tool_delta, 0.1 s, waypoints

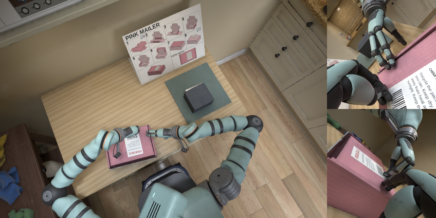R -36 1004 138, -39 92 0, -91 -38 13, 81, tips 13 -10 103, 18 89 104, 4 89 105. L -140 987 154, 7 99 11, -85 12 -51, 0, tips 11 -51 99, 17 -33 100, 4 -36 101. Base. Camera 1940, 0 96 27, 100 0 0

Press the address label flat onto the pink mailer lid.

R500499502502501500491t500500500i500500500m500492501 L500500503500500500501t507478482i498513492m501506496 B500500500
